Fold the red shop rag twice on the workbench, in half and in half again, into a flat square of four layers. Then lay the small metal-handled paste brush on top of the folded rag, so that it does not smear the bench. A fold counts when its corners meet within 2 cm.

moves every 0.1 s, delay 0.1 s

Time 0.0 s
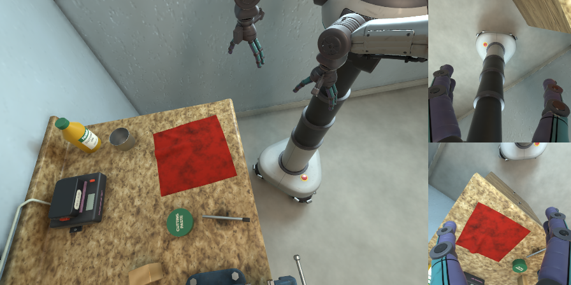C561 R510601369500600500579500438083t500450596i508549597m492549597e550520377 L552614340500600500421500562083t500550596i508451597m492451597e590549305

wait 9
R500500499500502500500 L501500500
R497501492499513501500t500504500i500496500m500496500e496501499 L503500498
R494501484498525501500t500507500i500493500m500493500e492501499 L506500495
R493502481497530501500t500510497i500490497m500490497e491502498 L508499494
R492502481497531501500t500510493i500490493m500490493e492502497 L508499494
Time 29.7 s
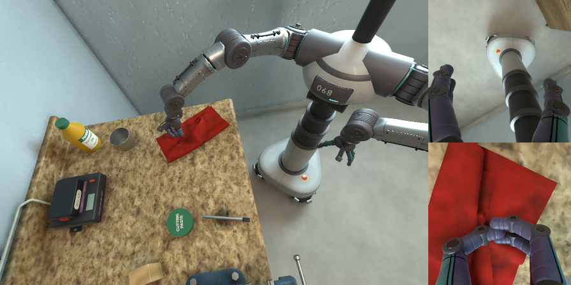C561 R445657345477596481418491556000t500499583i508498585m492498584e502601378 L578663320500600500421500562083t500550596i508451597m492451597e621599293

hold
R500499500t500502499i500499499m500499499
Ri500499499
hold
R500500500
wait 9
Rt500500499m500499500
hold
Ri500500499
hold
Ri500499499m500499499
Rt500501499
hold
hold
hold
Rt500501500
hold
hold
hold
hold
hold
hold
hold
Rm500500499
hold
hold
Rm500499500
hold
Rm500499500
hold
hold
Ri500500499
hold
hold
Ri500499500
R501500500t500500499i500499500m500500499
R502501498t500494501i500505501m500505501
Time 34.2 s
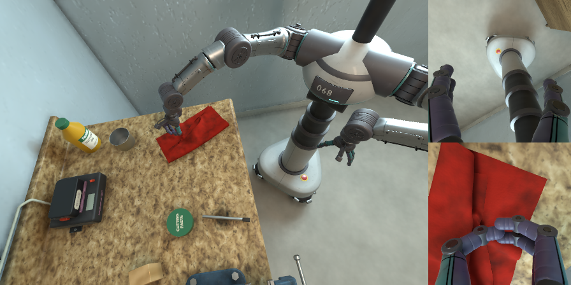C561 R444656346477596482420492560000t500498583i508501584m492501584e502601379 L578663320500600500421500562083t500550596i508451597m492451597e621599293

R503502496500500499500t500486502i500513501m500514501
R504503496500499498500t500483501i500516500m500517501
R504503496501499498500t500487500i500514500
R504503496i500508500
R504503496500499499500
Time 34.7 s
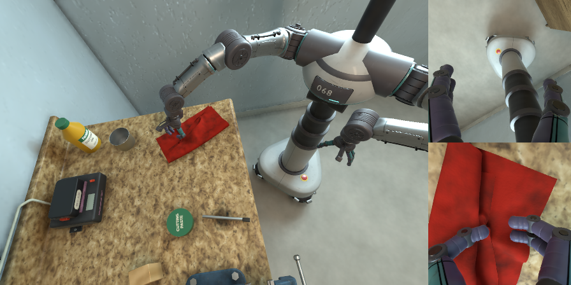C561 R446658344479596482419493559021t500483584i508515585m492516585e502602378 L578663320500600500421500562083t500550596i508451597m492451597e621599293

R504502496500499498500
R504502496501499498500t500500501
R504503496501499499500
R504503497500499499500m500499500
Rt500501500
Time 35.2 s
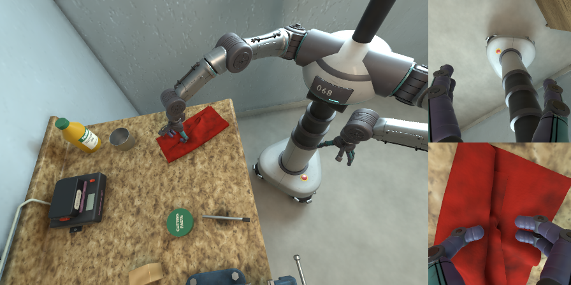C561 R448659342482597483418494558027t500480584i508519585m492519585e502603376 L578663320500600500421500562083t500550596i508451597m492451597e621599293

R501500500
hold
hold
R501502504502500498500
R502505508504499496500
R502506509504499495500
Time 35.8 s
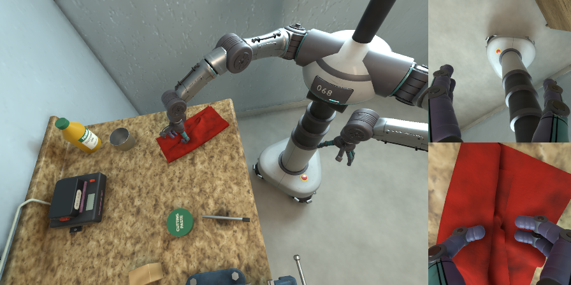C561 R449660342483597484418495557026t500481584i508519585m492518585e502603376 L578663320500600500421500562083t500550596i508451597m492451597e621599293

R502506508504499495500
R503507505503499496500
R504507501
R504507498
R503506497
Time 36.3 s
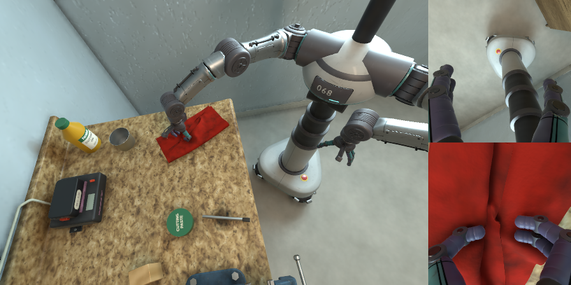C561 R450664345491599490417498555026t500481584i508519585m492518585e501607376 L578663320500600500421500562083t500550596i508451597m492451597e621599293

hold
R501501500t500499500
hold
hold
R501500500500499500500t500500501i500498500m500498500
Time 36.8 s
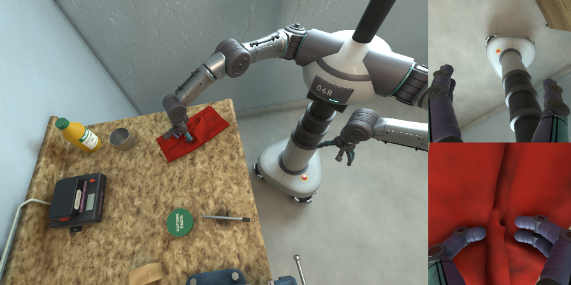C561 R451666344491599490417498555025t500482583i508519585m492518585e501607376 L578663320500600500421500562083t500550596i508451597m492451597e621599293

R501500499t500504501i500495500m500495500
R502500498500498501500i500495500m500495500
R502501498500496501500i500495500m500495500
R502501498501495501500t500502501i500495500m500495500
R502500498501495500500t500502501i500495500m500495500
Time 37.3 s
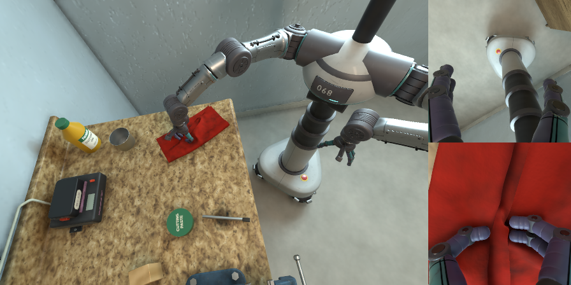C561 R452666344490599489414497551015t500486583i508513585m492513585e502606375 L578663320500600500421500562083t500550596i508451597m492451597e621599293

R502500498500495500500t500502501i500495500m500495500
R503501498500496500500t500502501i500495500m500495500
R503501499t500503501i500495500m500495500
R503500499t500503501i500495500m500495500
R502500499t500503501i500494500m500495500
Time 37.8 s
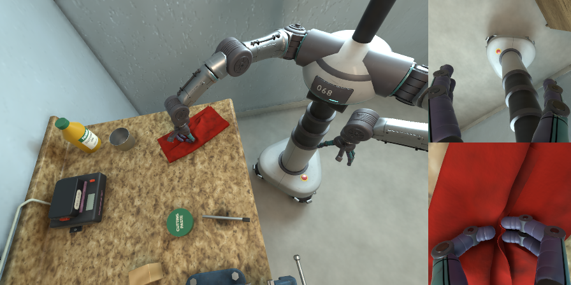C561 R454666343491599489411497546003t500491584i508506585m492506585e502605375 L578663320500600500421500562083t500550596i508451597m492451597e621599293

R502501499t500503500i500494499m500494499
Rt500504500i500494499m500494499
Rt500504500i500494499m500494499
Rt500499500i500498499m500498499
R500501500t500503498i500497497m500496497
R499496501t500505496i500495496m500494496
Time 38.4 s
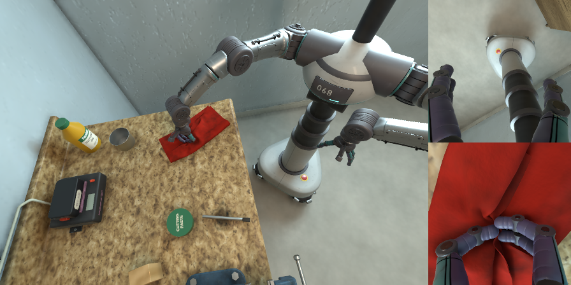C561 R454665342491599489411497546000t500493584i508501586m492503586e502605375 L578663320500600500421500562083t500550596i508451597m492451597e621599293

R497490503500500501500t500507496i500494496m500493496
R494486506499504502500
R492485508498508502500
R490485510497512503500
R489485511497514503500e498491510
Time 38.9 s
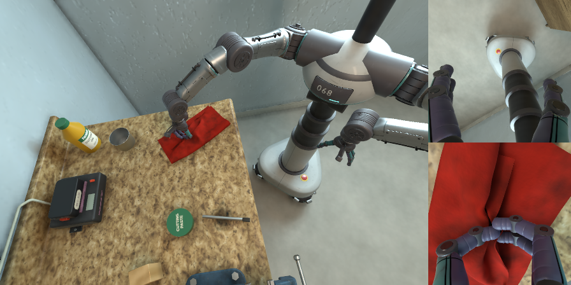C561 R452660344488599489414496551000t500495583i508499584m492501585e502602376 L578663320500600500421500562083t500550596i508451597m492451597e621599293

R493491508498510502500
R497497503
hold
hold
hold
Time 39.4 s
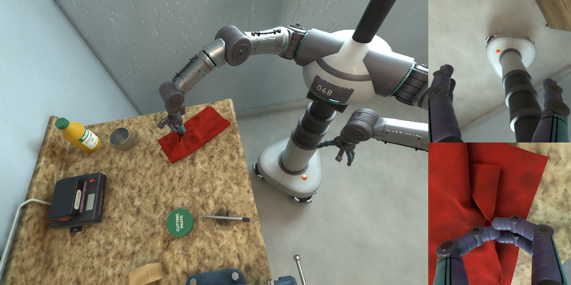C561 R448656348484598487422495562000t500495583i508499584m492501585e502599379 L578663320500600500421500562083t500550596i508451597m492451597e621599293

R496502503499501501500
R491504506498503502500
R489505507498504503500
R489505507498505503500
R489504507498505502500
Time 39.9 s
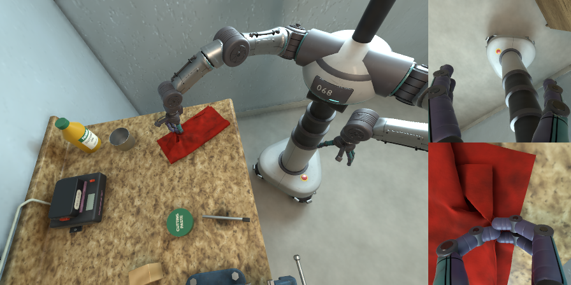C561 R444659350479597486426494567000t500495583i508499584m492501585e500601381 L578663320500600500421500562083t500550596i508451597m492451597e621599293

R489504507498504502500
R493503505
hold
hold
hold
hold
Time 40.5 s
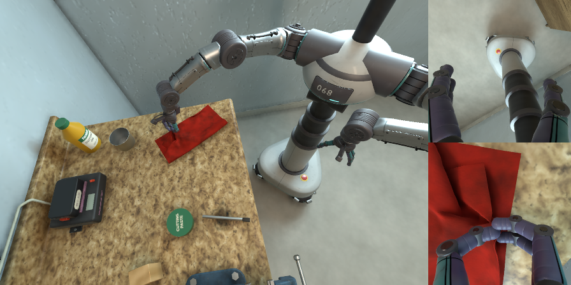C561 R441660352477596485428494570000t500495583i508499584m492501585e499604382 L578663320500600500421500562083t500550596i508451597m492451597e621599293

R500500500500507501500
R500500500500514501500
R500500500499516501500
R499500500499516501500
R499500501500516501500
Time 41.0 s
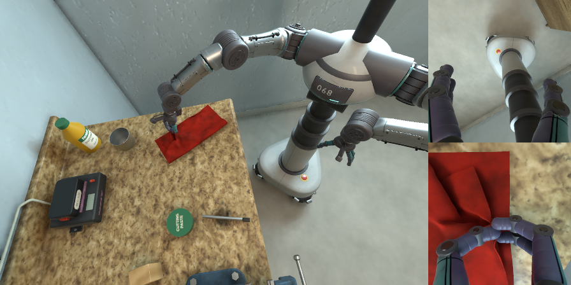C561 R440660352473596489443494582000t500495583i508499584m492501585e500603380 L578663320500600500421500562083t500550596i508451597m492451597e621599293

R499500501500516501500
R500500500500516502500
R500501500500515502500
R499504500500511502500
R499506501500507502500
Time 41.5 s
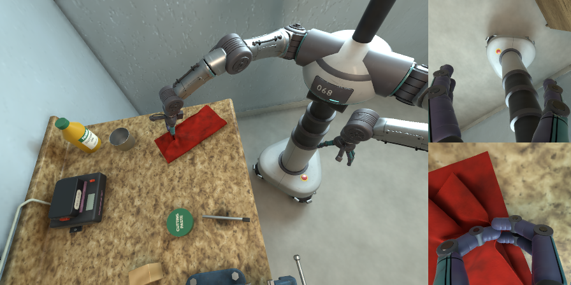C561 R440661352468595497470493595000t500495583i508499584m492501585e502604376 L578663320500600500421500562083t500550596i508451597m492451597e621599293

R499507501499505502500
R500507500499504502500
R500504500
hold
hold
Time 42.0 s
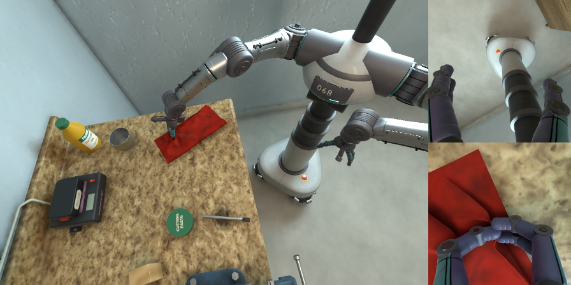C561 R440664353466594499477493597000t500495583i508499584m492501585e503605374 L578663320500600500421500562083t500550596i508451597m492451597e621599293

hold
R500500501
R500499501t500501499i500501499m500500498
R500498501t500493501i500511501m500509500
R500498501t500488501i500517500m500515500
R500497501t500487501i500518500m500515500
R500496501t500492501i500511500m500510500
R500497501
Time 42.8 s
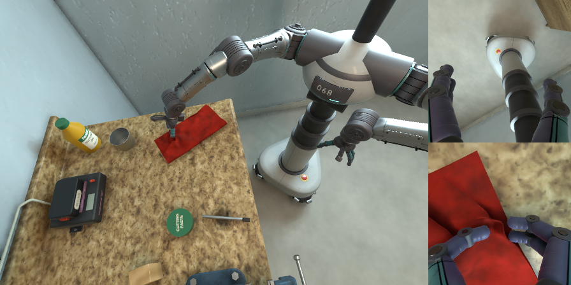C561 R439663353466594499477493597019t500484584i508515584m492514585e503604374 L578663320500600500421500562083t500550596i508451597m492451597e621599293

hold
hold
hold
R500490499500495502500
R498482496498488505500
R495486491496480508500
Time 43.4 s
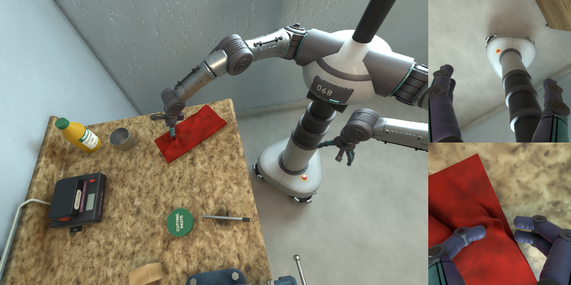C561 R439659353464593496471493596024t500482584i508517585m492517585e503601376 L578663320500600500421500562083t500550596i508451597m492451597e621599293

R493495485496474510500
R491500482496471511500
R490501481495470511500
R490502481495470511500
R490501482495472511500
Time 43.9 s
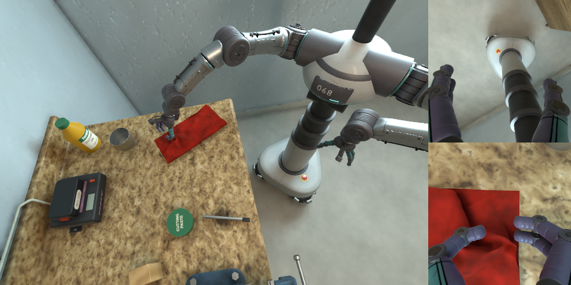C561 R435657343456584467430490570024t500482584i508517585m492517585e499603383 L578663320500600500421500562083t500550596i508451597m492451597e621599293

R494500489497483507500
R498500497
hold
hold
R500507502500498500500
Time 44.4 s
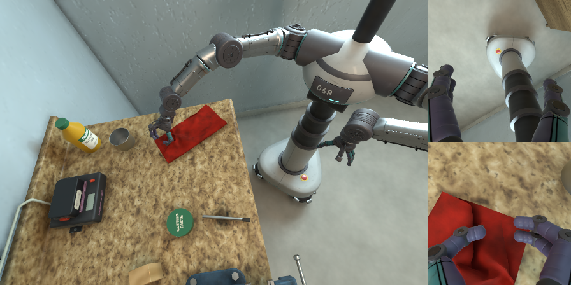C561 R433658339457579456418486555024t500482584i508517585m492517585e497607385 L578663320500600500421500562083t500550596i508451597m492451597e621599293

R499513503500497500500
R499513502500498500500
R501510500
R502508499500499500500
R502507498
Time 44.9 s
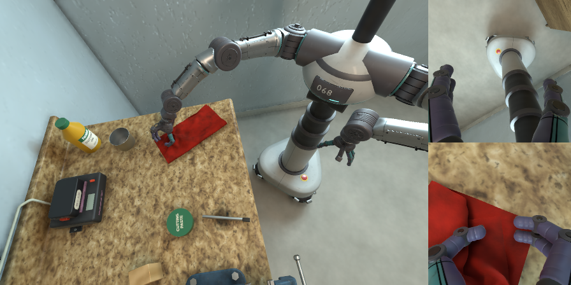C561 R433663340459579454416486552024t500482584i508517585m492517585e495611386 L578663320500600500421500562083t500550596i508451597m492451597e621599293

hold
R501501500
hold
Rt500499500
Rt500502500i500498500m500498500
Rt500505500i500495500m500495500
R501501499501498501500
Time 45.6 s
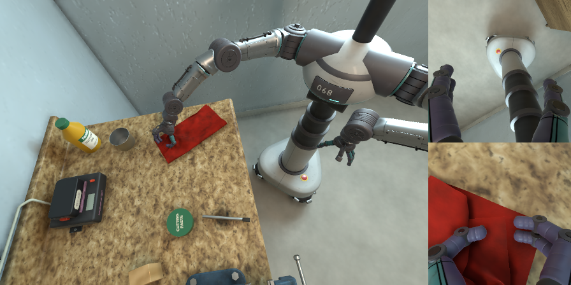C561 R433665339459579454415486552023t500483584i508517585m492517585e495611385 L578663320500600500421500562083t500550596i508451597m492451597e621599293

R502500498502497502500i500495500m500495500
R502500498502496503500t500502500i500495500m500495500
R502501498503494504500t500502500i500495500m500495500
R503501498504493504500t500502500i500495500m500495500
R503501498503495503500t500503501i500495500m500495500
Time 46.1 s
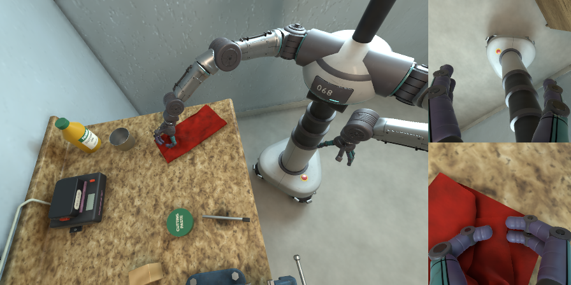C561 R434665338459579454412480544009t500489583i508509585m492510585e496610385 L578663320500600500421500562083t500550596i508451597m492451597e621599293

R503501499502497502500t500503501i500495500m500495500
R503502499501498501500t500503501i500495500m500495500
R502502499t500504501i500495500m500495500
R502502499i500495500m500495500
Rt500504500i500495500m500494500
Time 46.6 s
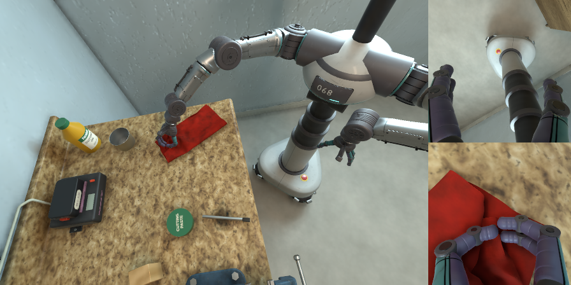C561 R435665338459579454411477540000t500493584i508503585m492505585e496609385 L578663320500600500421500562083t500550596i508451597m492451597e621599293

Rt500504500i500495500
Rt500505499m500494499
R500499500t500501499i500498499m500498499
R498495501t500504497i500497497m500495497
R496491502499502500500t500506495i500494496m500493496
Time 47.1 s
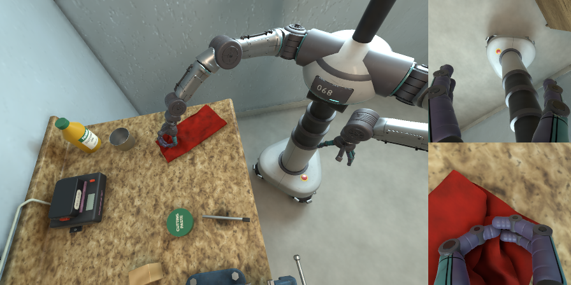C561 R435664338459579454411477540000t500495585i508499586m492504586e496609385 L578663320500600500421500562083t500550596i508451597m492451597e621599293

R496489503498505500500i500495496m500494496
R494489504497510500500t500504497i500497498m500495497
R492490505496514500500
R491493506495515500500
R490497507495514499500
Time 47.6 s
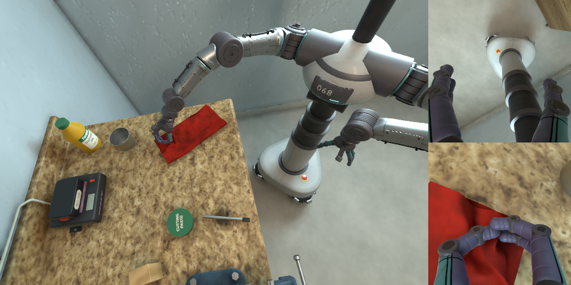C561 R431659340451576458421481558000t500495585i508498585m492504586e497606384 L578663320500600500421500562083t500550596i508451597m492451597e621599293

R489502507495513499500
R490505506496512500500
R494503504497508500500
hold
hold
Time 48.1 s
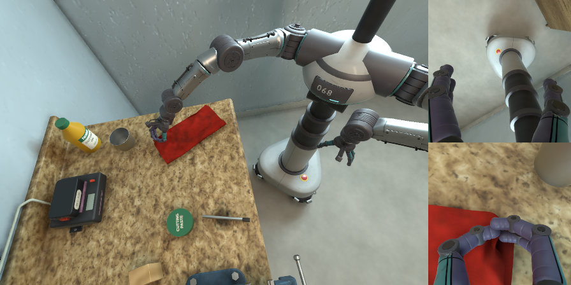C561 R427660343445574462432486571000t500495585i508498585m492504586e497608383 L578663320500600500421500562083t500550596i508451597m492451597e621599293

R500500500
hold
hold
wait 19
R501503500
R501507500
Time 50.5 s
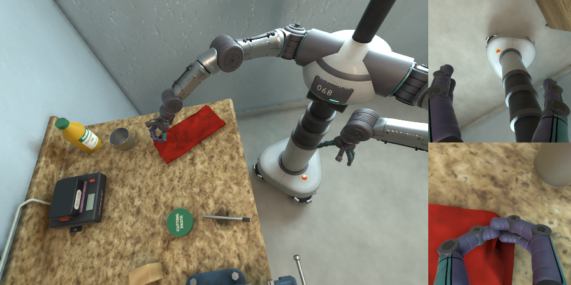C561 R427660343445574462431486571000t500495585i508498585m492504586e497608383 L578663320500600500421500562083t500550596i508451597m492451597e621599293

R502508500
R502508500
hold
hold
hold
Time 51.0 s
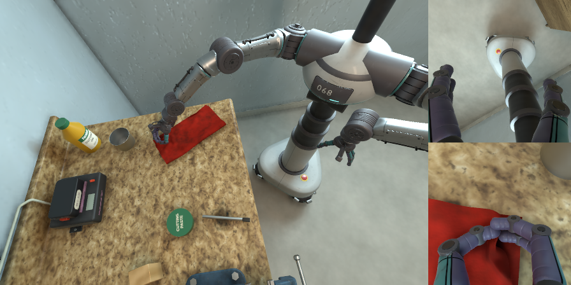C561 R428664343445574462431486571000t500495585i508498585m492504586e497610383 L578663320500600500421500562083t500550596i508451597m492451597e621599293

hold
Rt500503498i500500499m500497498
R499499501t500496499i500508500m500504499
R498498502t500490500i500515500m500511499
R499498502t500487500i500517500m500513499
R499497502t500490500i500513500
R499496501m500506500
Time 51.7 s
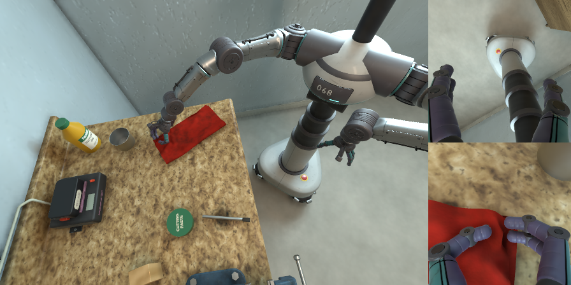C561 R427663343445574462431486571016t500485584i508512585m492513585e497610383 L578663320500600500421500562083t500550596i508451597m492451597e621599293

Rt500498500
R500498500
Ri500501500
hold
R500498500t500503500i500498500m500498500
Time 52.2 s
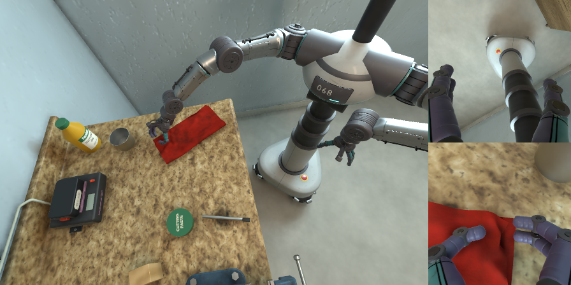C561 R427662343445574462431486571024t500482584i508517585m492517585e497609383 L578663320500600500421500562083t500550596i508451597m492451597e621599293

R501489501t500503499i500499500m500499500
R503480502502499500500t500505498i500497499m500497499
R512478506507493499500t500499500i500499500m500500501
R522480510513486498500t500501499i500498499m500498499
R530483514517482497500t500499501i500500501m500500501
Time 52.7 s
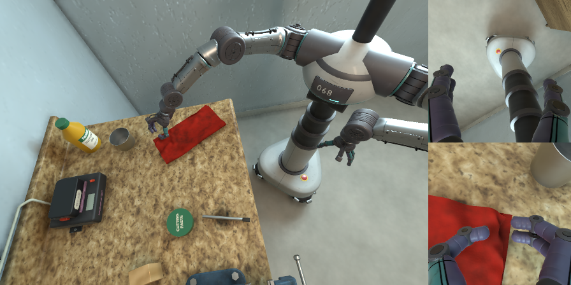C561 R431654345448577463426481565019t500485583i508515584m492515585e498602384 L578663320500600500421500562083t500550596i508451597m492451597e621599293

R534486516519480497500t500501500i500499500m500498500
R536489517519478496500t500500501i500500501m500500501
R537493518519477495500
R537498519517477494500
R538502518516477494500e510484516
